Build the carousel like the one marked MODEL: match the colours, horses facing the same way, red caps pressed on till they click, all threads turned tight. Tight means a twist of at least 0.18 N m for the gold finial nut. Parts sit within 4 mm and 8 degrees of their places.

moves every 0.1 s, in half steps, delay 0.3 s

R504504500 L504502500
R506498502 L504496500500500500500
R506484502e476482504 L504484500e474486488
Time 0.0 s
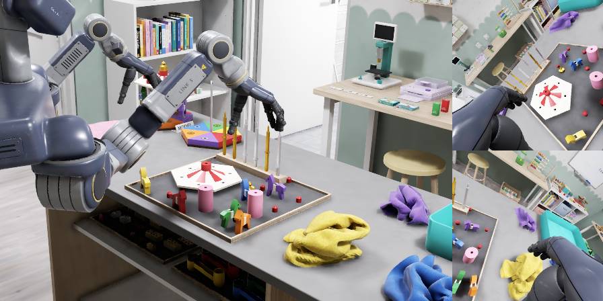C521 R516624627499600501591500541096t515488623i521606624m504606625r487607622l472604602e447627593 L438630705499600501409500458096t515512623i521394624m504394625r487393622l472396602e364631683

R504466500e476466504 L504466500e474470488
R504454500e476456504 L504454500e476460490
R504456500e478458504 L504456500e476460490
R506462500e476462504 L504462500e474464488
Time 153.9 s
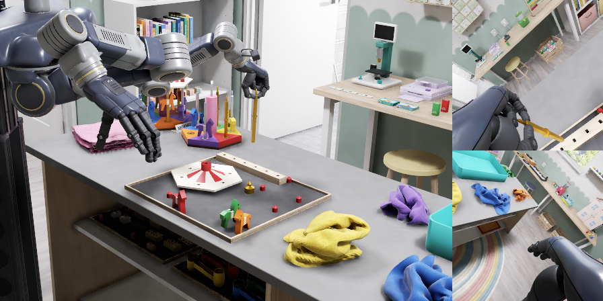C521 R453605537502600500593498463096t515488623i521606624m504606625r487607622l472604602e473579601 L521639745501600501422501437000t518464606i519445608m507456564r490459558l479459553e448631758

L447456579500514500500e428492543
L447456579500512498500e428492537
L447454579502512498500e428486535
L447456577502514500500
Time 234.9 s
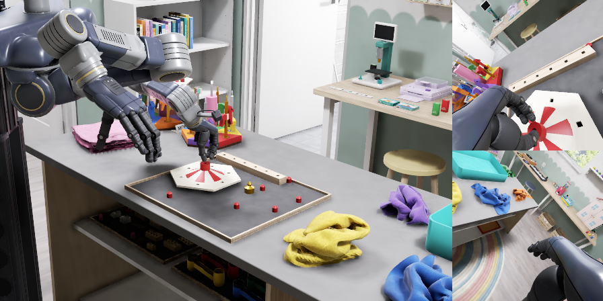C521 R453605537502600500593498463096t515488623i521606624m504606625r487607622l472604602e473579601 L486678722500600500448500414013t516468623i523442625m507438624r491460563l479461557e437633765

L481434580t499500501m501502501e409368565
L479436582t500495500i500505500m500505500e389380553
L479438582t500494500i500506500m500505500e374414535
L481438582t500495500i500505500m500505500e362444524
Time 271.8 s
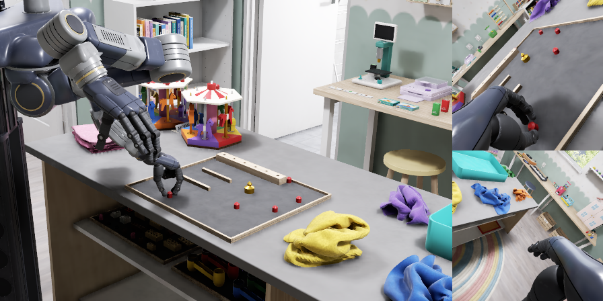C521 R453605537502600500593498463096t515488623i521606624m504606625r487607622l472604602e473580601 L459695689508600504409509459013t515467625i524439626m506439625r491460566l479461560e410660749

L506502498t500492497i499504498m500503498r500500497l501500497
L506482500
L506456500t501491497i499505498m500504498r500500497
L506430506r500500497l500500497
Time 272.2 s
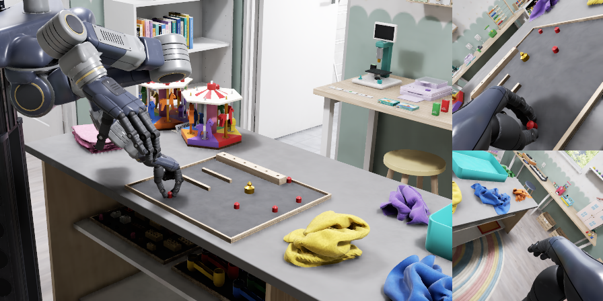C521 R453605536502600500593498463096t515488623i521606624m504606625r487607622l472604602e473580601 L459696689508600503409509459010t515466625i524442626m507440625r491460566l479461560e410660749

L510416516
L522426544t501492498r499500497e490492514
L531444574r499500497l500499498e477470548
L537458590e465452570
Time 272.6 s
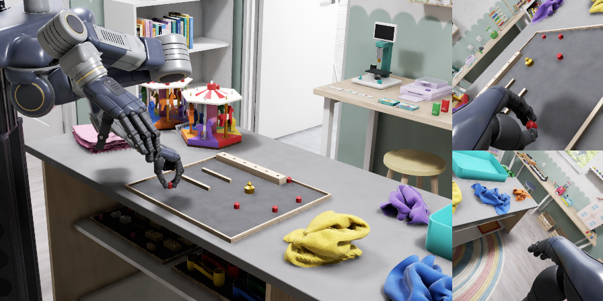C521 R453605537502600500593498463096t515488623i521606624m504606625r487607622l472604602e473580601 L460686689508600503409509459008t515465624i524442626m507441625r491460562l479461556e409661747

L539464594e451444571
L537466594m499503499r500499499l500499499e441438567
L537468594e441422573
L537468594e437422563
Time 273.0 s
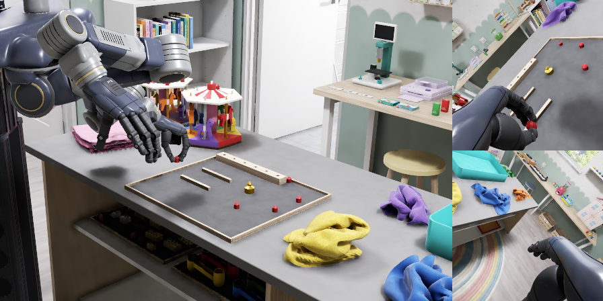C521 R453605536502600500593498463096t515488623i521606624m504606625r487607622l472604602e473580601 L465672704508600503409509459008t515465625i524442625m507441625r490460559l479460553e404658753

L537468596r500498499e428436541
L537466596
L537466596e434470509
L537468598e442476503
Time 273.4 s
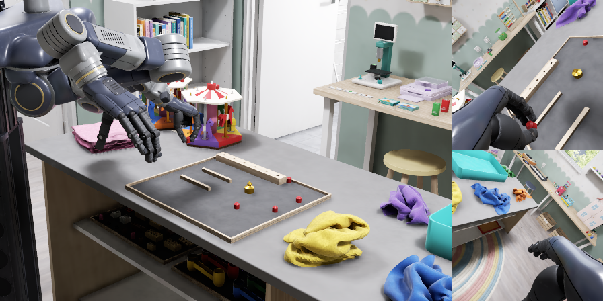C521 R453605537502600500593498463096t515488623i521606624m504606625r487607622l472604602e473580601 L472665726508600503409508459008t515465625i524442625m506441625r490459558l478459553e397645766

L537468598e450472507
L535468596e456468510
L535468596e462468510
L535468596e468468510
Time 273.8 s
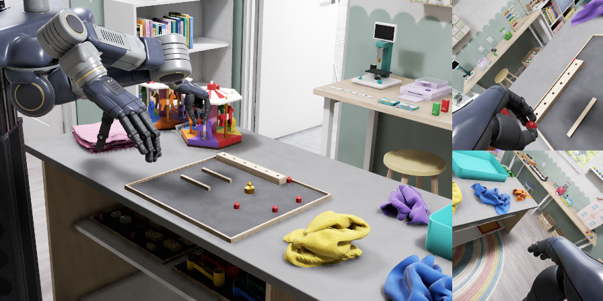C521 R453605537502600500593498463096t515488623i521606624m504606625r487607622l472604602e473579601 L479657747508600503409509459008t515465624i524442625m506441625r490458557l478459552e392637771

L535468596e476470510
L537468596e482470510
L537468596e488470510
L537470596e492472510
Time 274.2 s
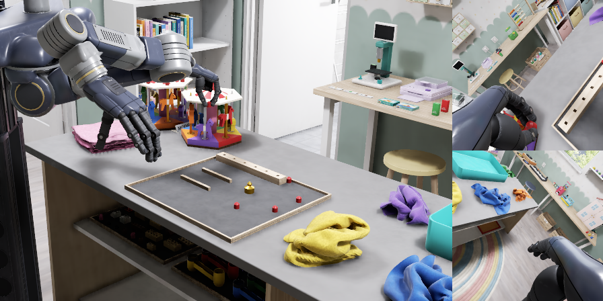C521 R453605537502600500593498463096t515488623i521606624m504606625r487607622l472604602e473579601 L486649769508600503409509459008t515465624i524442625m506441625r490458557l478459552e393629775

L537474596e496476508
L537484598e500474508
L537494600
L535500596
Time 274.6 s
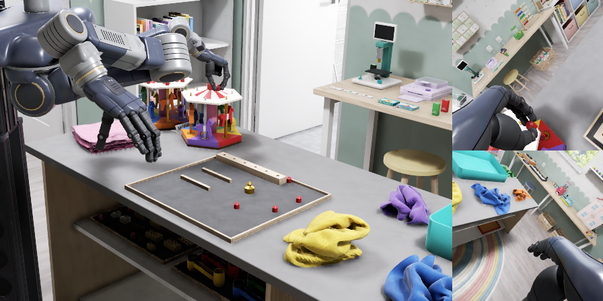C521 R453605537502600500593498463096t515488623i521606624m504606625r487607622l472604602e473580601 L494641791508600503409509459008t515465624i524442625m506441625r490458557l478459552e398621779

L533504588
L529506572
L521506552
L512506526
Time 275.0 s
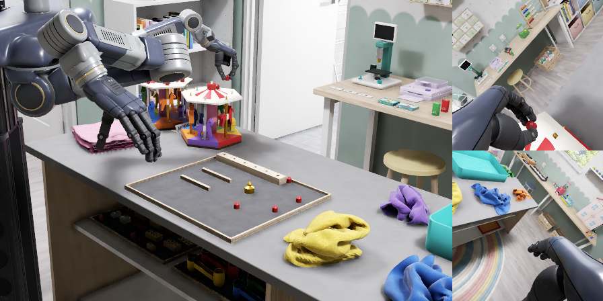C521 R453605537502600500593498463096t515488623i521606624m504606625r487607622l472604602e473579601 L501638813508600503409508459008t515465624i524442625m506441625r490458557l478459552e408616781

L506504508
hold
hold
L504520500e458508504
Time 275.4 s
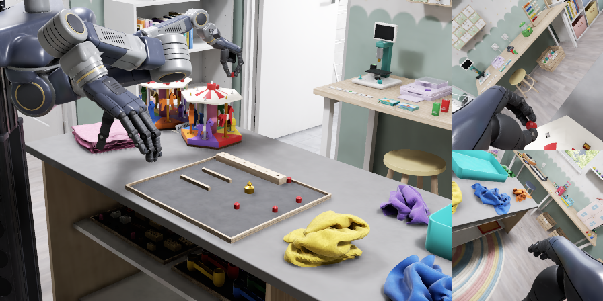C521 R453605537502600500593498463096t515488623i521606624m504606625r487607622l472604602e473579601 L505639825508600503409509459008t515465624i524442625m506441625r490458557l478459552e416613780

L504536500e456516502
L504542500
L504542502
L504544502
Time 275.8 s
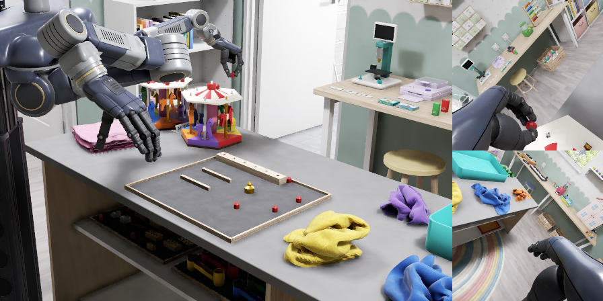C521 R453605537502600500593498463096t515488623i521606624m504606625r487607622l472604602e473579601 L505641825508600504409509459008t515465624i524442625m506441625r490458557l478459552e415613780

L504544500
L504532500
L504518500
L504510500
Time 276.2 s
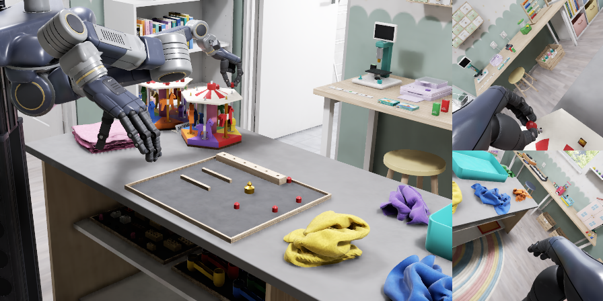C521 R453605537502600500593498463096t515488623i521606624m504606625r487607622l472604602e473579601 L505650825508600504409509459008t515465624i524442625m506441625r490458557l478459552e415618779

hold
hold
L504502500500496500500t500494498i500503499
L504502502500494500500t500498500i500501500m500501500
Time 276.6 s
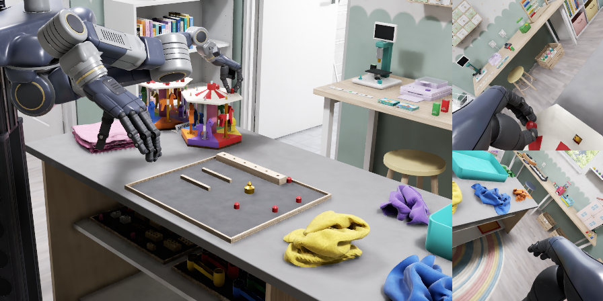C521 R453605537502600500593498463096t515488623i521606624m504606625r487607622l472604602e473579601 L505654825508600504409509459008t515464624i524442625m506441625r490458557l478459552e414621778

L504502502500496500500t500501500i500499500m500499500
L504500500t500502500i500498500m500498500
L504486500500502500500t500503500i500496500m500496500
L504474502500506500500t500496499i499502499m500501499r500502509l501502507
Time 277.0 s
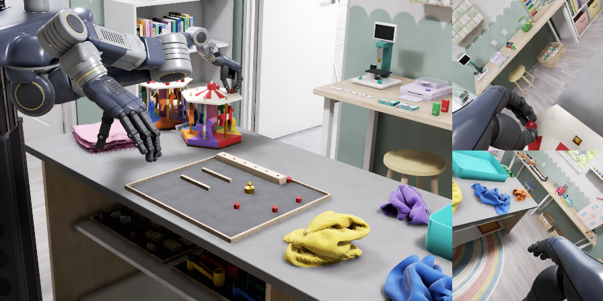C521 R453605537502600500593498463096t515488623i521606624m504606625r487607622l472604602e473579601 L505654825508600504410509457008t515465625i524442626m506440625r490458557l478459552e414621778

L504484502t501491498i499505499m500504499r500502507l501502506
Lt501490498i499506499m500505499r500501503l501500502
Lt500499500i500502500m500503500r500500503l500500502
Lt500502500i500499500m500499500r500500502
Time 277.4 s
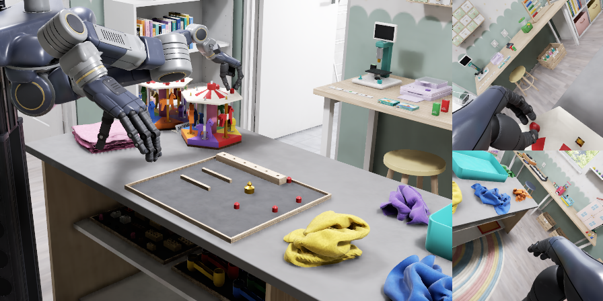C521 R453605537502600500593498463096t515488623i521606624m504606625r487607622l472604602e473579601 L505651825509600504410509458013t515467625i524439625m506438625r490458559l478460554e414619779

Lt500498500i500501500m500501500r500500501l500500501
Lt500501500i500499500m500499500r500500501l500500501
L504506500t500500501i501501501m500501501
L504516500t499499501i501503501m500503501e460506504
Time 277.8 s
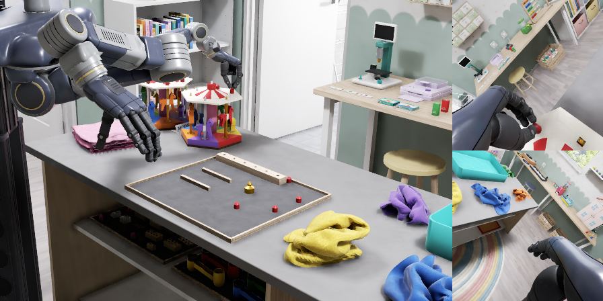C521 R453605537502600500593498463096t515488623i521606624m504606625r487607622l472604602e473579601 L505650825508600504409509459002t515461624i523444625m506442624r490460565l479461559e415619779

L502528500
L500544500t500498499i499504499m500501499
L498562500t501495498i498504498m500504497r500500499l500500499
L500564502m500504498r500500498
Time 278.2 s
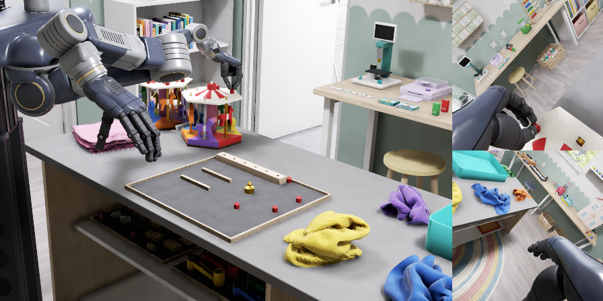C521 R453605537502600500593498463096t515488623i521606624m504606625r487607622l472604602e473579601 L505652825509600504409509459002t515461624i524444626m506442625r490460566l478461559e414619779

Ll501500498
L502562506t501496499
hold
hold
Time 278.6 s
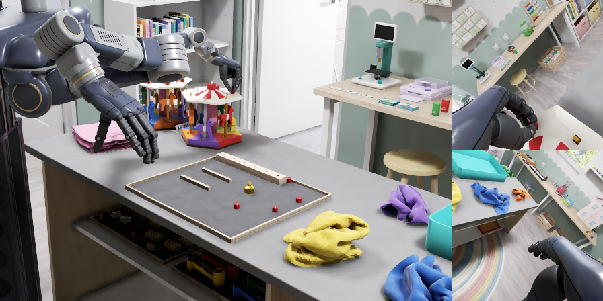C521 R452606535502600500593498463096t515488623i521606624m504606625r487607622l472604602e473579601 L505653824512599506410513459001t515458623i524444626m506441625r490460565l478461559e413622778

hold
L502532506t500498499i499502499m500503499
L504508506t500501500i500501500m500501500
L508500508t500502500i500499500m500498500
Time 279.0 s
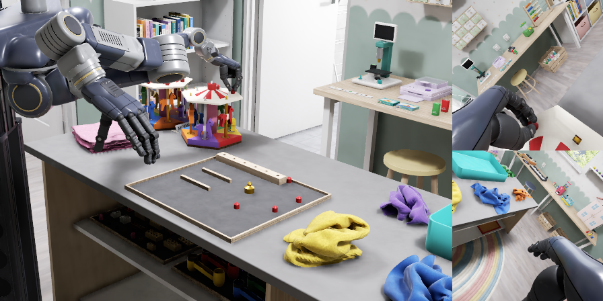C521 R453606536502600500593498463096t515488623i521606624m504606625r487607622l472604602e474580602 L505653825512599506410514459001t515458623i524444626m505441625r490460564l479461558e413622778

L504498504500500504500t500503500i500497500m500497500
L502500498510500506500t500503500i500495500m500495500e460492508
L504504494520498510500t501509501i500489500m500492500l500500501
L506512494524498512500t501511501r500500501
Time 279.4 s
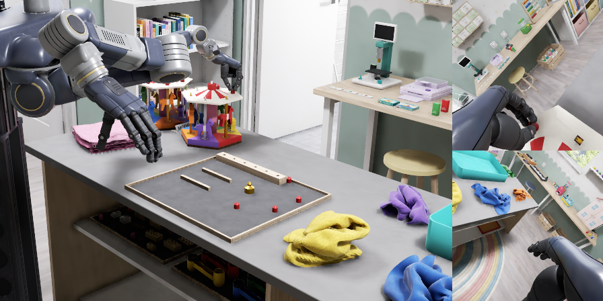C521 R454605537501600499593498463096t515488623i521606624m504606625r487607622l472604602e473580601 L505653825509600504409510459002t514460623i524444626m505441625r490460564l479461558e415620779

L508520496522498510500t501498501i500504500m501505500r500500502l500500502
L506516500514498506500t500496501i500506500m501505500
Li499507500m501505500
L504502500t500495500i499507500m500506500
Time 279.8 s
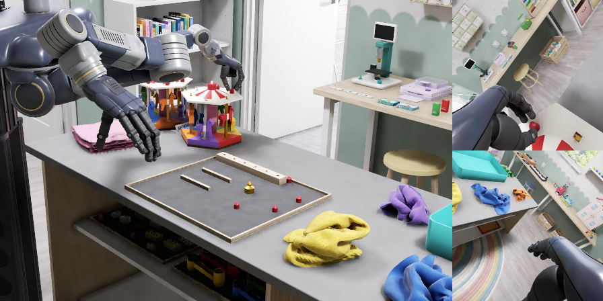C521 R453605537502600500593498463096t515488623i521606624m504606625r487607622l472604602e473579601 L505653825502599516409509459019t515468624i524435626m505433625r490460564l479461558e414618779

L504502500t500500499i500507500m500501500
Lt500496499i500503499m500502499
Lt501490497i499502498m500502498r500500497l500500498
Lt501491498i499500499
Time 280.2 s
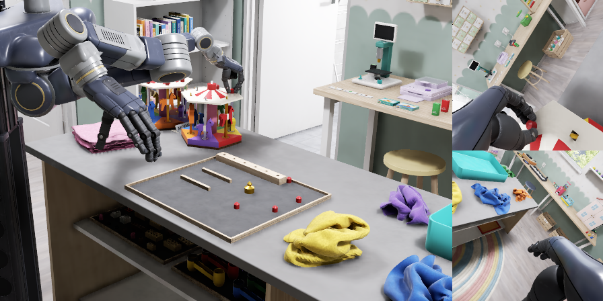C521 R453605537502600500593498463096t515488623i521606624m504606625r487607622l472604602e473579601 L505654825499597522409509459010t515465625i524441626m507438626r490460566l479461560e414619779

L504496500t501493498i499501499r500500497l501500497
L504488500i499503499r500500497l501500497
L504484500
L504486500
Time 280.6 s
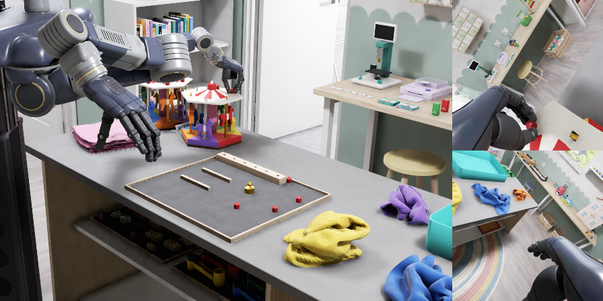C521 R453605537502600500593498463096t515488623i521606624m504606625r487607622l472604602e473579601 L505655825499597522409509459008t515464625i524442626m507438626r490460564l479461558e414619779

L504492500r500499498l500499499
hold
hold
hold
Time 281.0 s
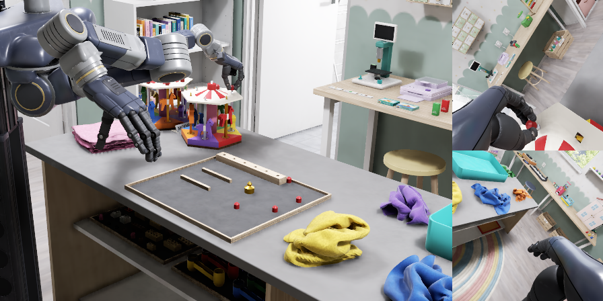C521 R453605537502600500593498463096t515488623i521606624m504606625r487607622l472604602e473579601 L505651825499597522409509459009t515464625i524442626m507438625r490460561l479461555e414617780

L504512500
L504522500
L504520500
L504514502
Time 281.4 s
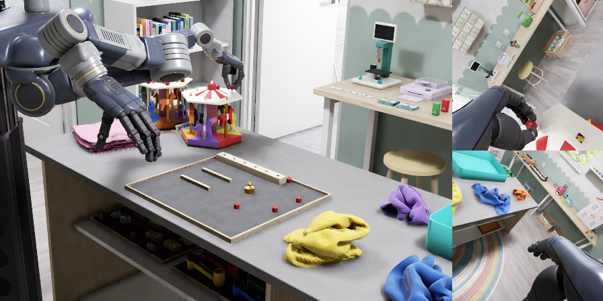C521 R453605537502600500593498463096t515488623i521606624m504606625r487607622l472604602e473579601 L505651825499597522409509459008t515464625i524442626m507438625r490459560l479460555e414617780

hold
L504504500
hold
hold
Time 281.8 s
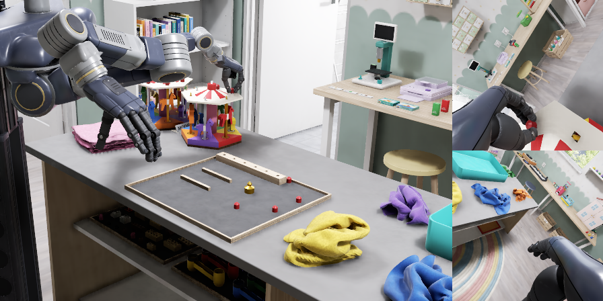C521 R453605537502600500593498463096t515488623i521606624m504606625r487607622l472604602e473579601 L505654825499597522409509459009t515464625i524442626m507438625r490459560l479460555e414619779

Lt500496499i500503499m500502499
L504500500t500499500i500501500m500501500
Lt500501500i500499500m500499500
Lt500502500i500497500m500498500
Lt500503500i500496500m500496500
hold
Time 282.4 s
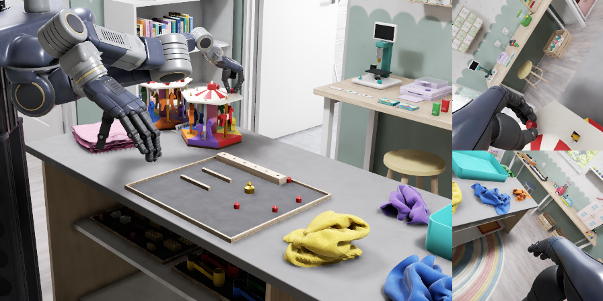C521 R453605537502600500593498463096t515488623i521606624m504606625r487607622l472604602e473579601 L505654825499597522409509459009t515464625i524442626m507438625r490459560l479460555e414619779

Lt500503500i500497500m500499500r500500501l500500501
Li500499500m500502500r500500502l500500502
Lm500503500r500501504
L504500500t500503500i500498500m500500499r500501504l500500502
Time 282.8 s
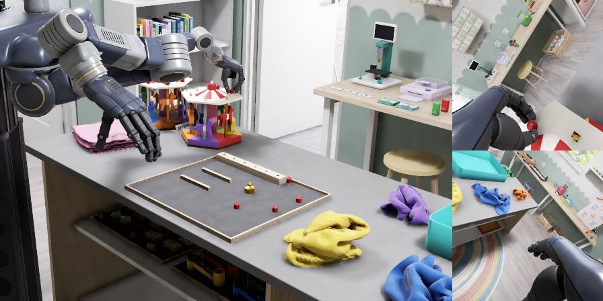C521 R453605537502600500593498463096t515488623i521606624m504606625r487607622l472604602e473579601 L505654825499597522409509459016t515467625i524438626m507435626r490459560l479460555e414619779

L504482498t500504500m500498500l500500502e464486510
L504460490e462476512
L504460462498500500500i500499499r499500502l500500502e456482510
L507474430
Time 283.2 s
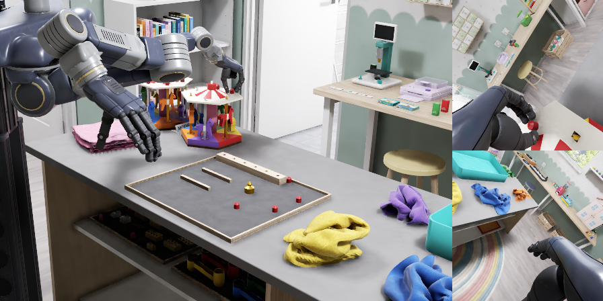C521 R453605537502600500593498463096t515488623i521606624m504606625r487607622l472604602e473579601 L505654825499597522409509459018t515469625i524437626m507437626r491460564l479460557e414619779

L505498408496500500500
L505520398l500501501
L507528394496500498500e456528496
L507528394494502498500e460524496
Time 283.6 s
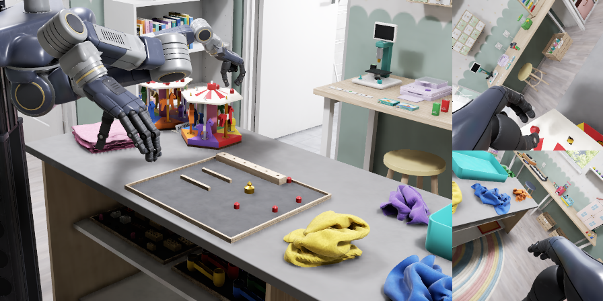C521 R453605537502600500593498463096t515488623i521606624m504606625r487607622l472604602e473579601 L505646817500598522409509459023t515472625i524435625m507434626r490460566l478460559e412615780

L505528394l501500500e470526494
L505528394496500500500e476526494
L507530394494500498500e482524492
L507528394e488524492
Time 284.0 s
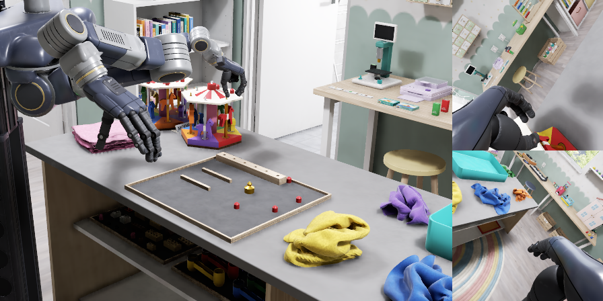C521 R453605537502600500593498463096t515488623i521606624m504606625r487607622l472604602e473579601 L506650793501598519409509459023t515472625i524435625m507434626r490460566l478461560e411621779

L507528394496500500500e498524490
L505530394494500500500e502526488
L507528394e508526486
L507528394496502498500e514524484
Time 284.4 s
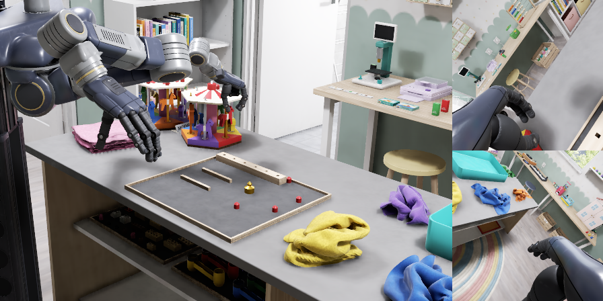C521 R453605537502600500593498463096t515488623i521606624m504606625r487607622l472604602e473579601 L506656769503599516409509459023t515473625i524435625m507434626r490460566l479461560e414627776

L507528394496502498500e520524482
L505528394496500500500e528524476
L505528394496500500500e532522472
L507528394494500498500e534522468
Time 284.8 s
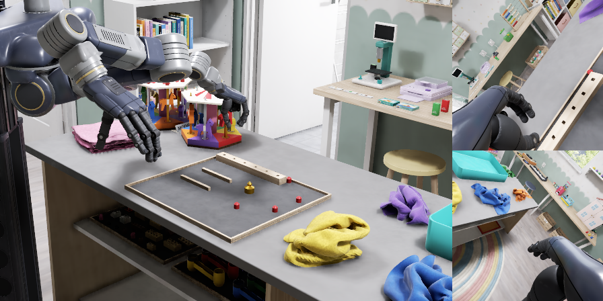C521 R453605537502600500593498463096t515488623i521606624m504606625r487607622l472604602e473579601 L507662745504599513409509459023t515473625i524435625m507434626r490460566l479461560e423632772

L507528394e538522462
L507528394496500498500e540522456
L505530392496502498500e541520450
L505530394496502500500e543518446
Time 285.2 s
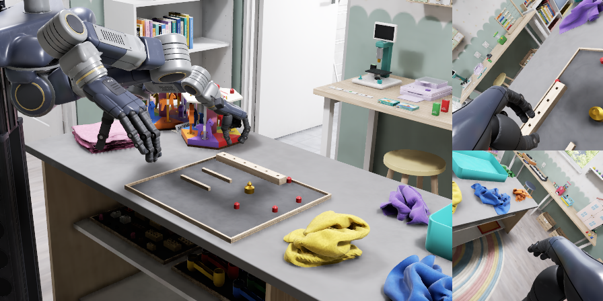C521 R453605537502600500593498463096t515488623i521606624m504606625r487607622l472604602e473579601 L507667721505599510409509459023t515473625i524435625m507434626r490460566l479461560e435637763

L507528394496500498500e541516440
L507530394496500498500e537516434
L505540404e527516440
L505550418496502500500e517518448
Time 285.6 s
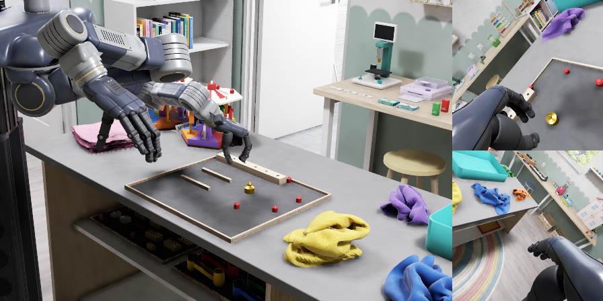C521 R453605537502600500593498463096t515488623i521606624m504606625r487607622l472604602e473579601 L508673697506600507409508459023t515473625i524435625m507434626r490460566l479461560e447641750

L505554448e500518470
L502552478e488518490
L502534492500500498500e486512502
hold
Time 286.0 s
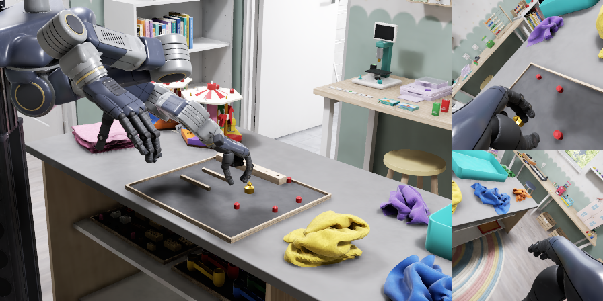C521 R453605536502600500593498463096t515488623i521606624m504606625r487607622l472604602e473579601 L509681676507600504409508459023t515473625i524435625m507434626r490460566l479461560e455644735

hold
hold
L504524500
L502540500t500494500i500503501m500505500
